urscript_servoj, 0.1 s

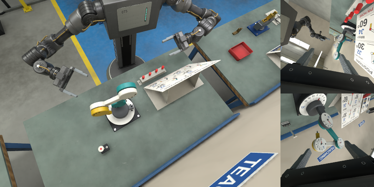R joints -7 57 44 120 -59 23 -91, 459 -421 248, 69 71 -11, -67 69 27, 110. L joints 40 60 -31 139 -34 17 -84, 384 124 248, 9 -99 -12, 97 11 -23, 83. Torso joints 689. Base. Camera 843 -278 965, -31 18 -93, 35 93 7
servoj([-0.1213, 0.9939, 0.7740, 2.0915, -1.0273, 0.4075, -1.5916]) # right
rq_move(0) # right
servoj([0.7027, 1.0475, -0.5338, 2.4225, -0.5951, 0.2905, -1.4602]) # left
rq_move(62) # left
set_torso([0.689])
set_base([0.000, 0.000, 0.0000])

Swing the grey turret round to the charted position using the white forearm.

servoj([-0.0405, 0.9731, 0.6824, 2.1314, -0.9844, 0.2487, -1.2488]) # right
servoj([0.7636, 0.9729, -0.5931, 2.3556, -0.6604, 0.3133, -1.1909]) # left
rq_move(154) # left
set_base([0.000, 0.000, -0.0003])
